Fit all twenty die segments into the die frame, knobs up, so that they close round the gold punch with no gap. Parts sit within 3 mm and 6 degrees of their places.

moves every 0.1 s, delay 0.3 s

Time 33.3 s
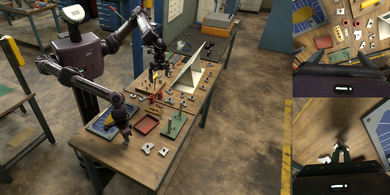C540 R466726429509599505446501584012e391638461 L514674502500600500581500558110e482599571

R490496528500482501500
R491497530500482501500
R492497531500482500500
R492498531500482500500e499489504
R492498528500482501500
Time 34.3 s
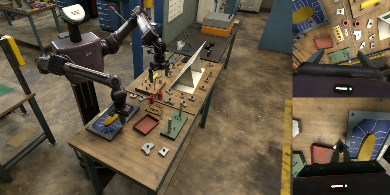C540 R458722460502600508404500529012e384623461 L514675502500600500581500558110e482599571

R493499530502482501500
R493501530501482501500
R494502526501482500500e506494510
R495507519501485499500
R495513512501489499500
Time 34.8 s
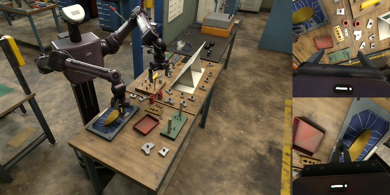C540 R455722476498600509400499495012e385619464 L514674502500600500581500558110e482599571

R496514506501493500500
R498511501500496500500
R500505500
hold
hold
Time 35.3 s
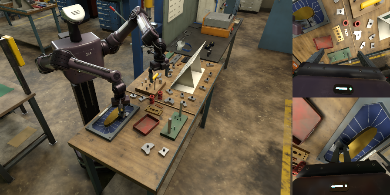C540 R453728481497599510403499475012e388620466 L514675502500600500581500558110e482599571

hold
hold
hold
R499499499
R500499499
hold
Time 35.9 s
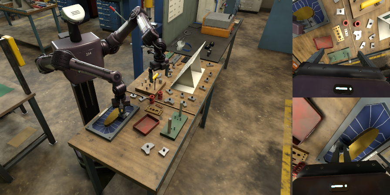C540 R453729481497599510403500475012e388621466 L514674502500600500581500558110e482599571

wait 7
R498498500
R496498500
R496499500
R497501500
R498503501
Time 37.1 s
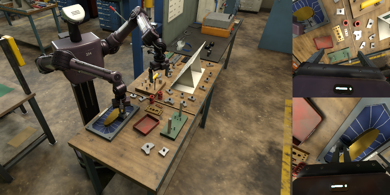C540 R454729481497599510403500475012e388621466 L514675502500600500581500558110e482599571

R498503501
R498502501
R497501502
R497500502
R497500502
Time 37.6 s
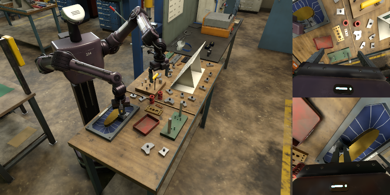C540 R453731481497599510403499475012e388622466 L514675502500600500581500558110e482599571

R498501502
R498503502
R498503502
R497503501
R497503501
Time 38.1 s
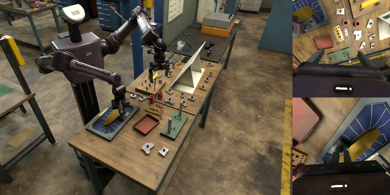C540 R453732482497599510403500475012e389622466 L514675502500600500581500558110e482599571

R498503501
R498502501
hold
hold
hold
